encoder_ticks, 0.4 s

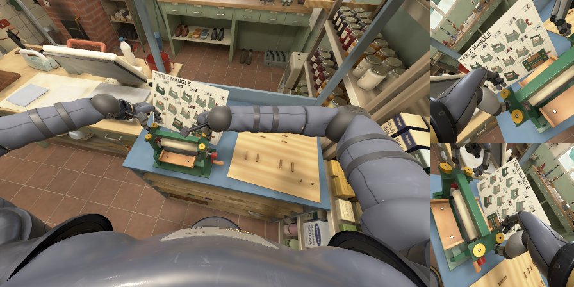R joints 71 17 -93 105 37 -70 68, 483 67 226, 0 -1 -100, 88 47 -1, 35, tips 15 22 124, 24 72 125, 6 72 125, -10 41 62, -21 40 56. L joints 69 70 -89 111 55 -43 37, 517 295 226, -1 0 -100, -95 30 1, 35, tips 15 -22 124, 24 -72 125, 6 -72 125, -10 -40 63, -21 -39 57. Torso joints 911. Base. Camera 119 5 748, 52 3 -85, 6 -100 0
2858,2242,989,3243,2464,1246,2819,35,15,22,124,24,72,125,6,72,125,-10,41,62,-21,40,56,2836,2848,1033,3316,2676,1553,2464,35,15,-22,124,24,-72,125,6,-72,125,-10,-40,63,-21,-39,57,911,0,0,2048

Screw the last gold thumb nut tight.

2916,2293,947,3187,2718,1510,2364,36,15,21,125,24,72,125,6,71,125,-10,41,65,-21,39,58,2744,2778,1132,3370,2449,1260,2931,36,15,-21,124,24,-73,125,6,-71,125,-10,-41,66,-22,-39,59,911,0,0,2048
